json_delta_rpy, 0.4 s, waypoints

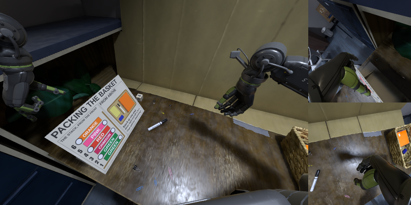R 368 -332 1001, -5 59 -81, 7 -81 -59, 24, tips 15 27 124, 21 67 126, 5 67 125, -13 67 122, -28 69 109. L 407 318 1072, 23 -21 -95, 69 -66 31, 71, tips 15 12 123, 15 -105 123, 6 -43 75, -10 -40 66, -21 -39 59. Base. Head -8 46. Camera 101 -12 1351, 69 -10 -72, -14 -99 0

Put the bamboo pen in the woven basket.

{"right": {"position": {"x": -0.9, "y": 0.3, "z": 0.9}, "rotation": {"roll": -0.3, "pitch": -0.1, "yaw": 0.2}, "thumb": {"thumb_x": -0.2, "thumb_y": -0.4, "thumb_z": -0.1}, "index": {"index_x": -0.1, "index_y": 0.6, "index_z": -0.1}, "middle": {"middle_x": 0.0, "middle_y": 0.3, "middle_z": 0.0}, "ring": {"ring_x": -0.2, "ring_y": -0.2, "ring_z": -0.3}, "little": {"little_x": -0.2, "little_y": -0.5, "little_z": 0.0}}, "left": {"position": {"x": 10.5, "y": 2.6, "z": -10.0}, "rotation": {"roll": -0.2, "pitch": -4.4, "yaw": -10.0}, "grip": 0.54, "thumb": {"thumb_x": 0.0, "thumb_y": -11.0, "thumb_z": 1.0}, "index": {"index_x": 0.0, "index_y": 18.0, "index_z": -3.0}, "middle": {"middle_x": -0.2, "middle_y": 0.3, "middle_z": 0.3}, "ring": {"ring_x": -0.1, "ring_y": -0.1, "ring_z": 0.3}, "little": {"little_x": 0.8, "little_y": 0.3, "little_z": 0.6}}, "base": {"forward": -0.1, "left": -0.2, "turn_left": 0.0}, "head": {"pan": 0.1, "tilt": 0.0}}
